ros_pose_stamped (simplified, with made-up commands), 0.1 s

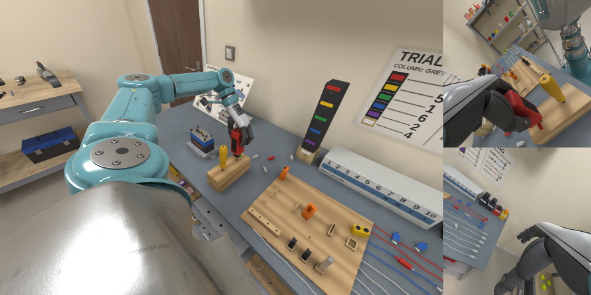R 369 -449 405, 0 0 -100, 100 0 0, 96, tips 15 -12 123, 21 106 124, 4 106 125. L 394 496 182, 0 0 -100, -25 97 0, 39, tips 15 -18 125, 21 -72 126, 4 -73 126. Base. Head 61 40. Camera 87 74 584, 37 67 -65, 87 -49 0
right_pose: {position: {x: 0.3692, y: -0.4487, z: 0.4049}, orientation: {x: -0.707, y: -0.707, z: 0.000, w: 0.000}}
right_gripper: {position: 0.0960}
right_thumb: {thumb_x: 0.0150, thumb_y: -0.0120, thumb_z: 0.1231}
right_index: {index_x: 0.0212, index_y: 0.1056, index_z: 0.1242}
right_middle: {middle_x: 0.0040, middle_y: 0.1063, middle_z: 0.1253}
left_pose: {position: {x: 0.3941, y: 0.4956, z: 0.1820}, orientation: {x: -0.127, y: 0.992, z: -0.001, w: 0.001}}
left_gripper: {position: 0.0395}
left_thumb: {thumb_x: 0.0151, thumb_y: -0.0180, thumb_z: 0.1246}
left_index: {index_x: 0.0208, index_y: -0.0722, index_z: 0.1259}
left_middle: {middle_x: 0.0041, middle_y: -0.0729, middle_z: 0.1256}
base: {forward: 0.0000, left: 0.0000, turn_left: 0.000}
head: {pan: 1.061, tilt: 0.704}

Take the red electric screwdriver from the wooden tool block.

right_pose: {position: {x: 0.3692, y: -0.4485, z: 0.4049}, orientation: {x: -0.707, y: -0.707, z: 0.000, w: 0.000}}
left_pose: {position: {x: 0.3940, y: 0.4959, z: 0.1818}, orientation: {x: -0.127, y: 0.992, z: -0.001, w: 0.001}}
left_gripper: {position: 0.0222}
left_thumb: {thumb_x: 0.0171, thumb_y: -0.0440, thumb_z: 0.1176}
left_index: {index_x: 0.0208, index_y: -0.0572, index_z: 0.1209}
left_middle: {middle_x: 0.0041, middle_y: -0.0649, middle_z: 0.1226}
